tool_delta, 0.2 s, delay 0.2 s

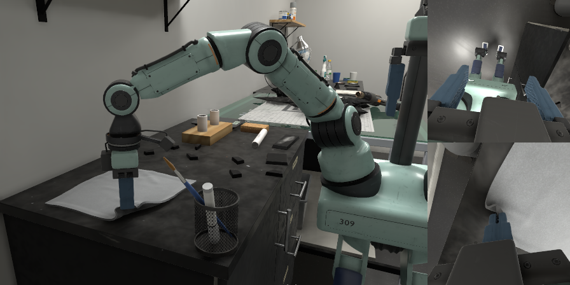R -184 320 622, -3 100 -1, -27 1 96, 3. L 310 84 447, 0 100 0, -92 0 40, 94. Camera 355, 0 29 96, 100 -1 0

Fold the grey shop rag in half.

R485590479504510544497 L500500500
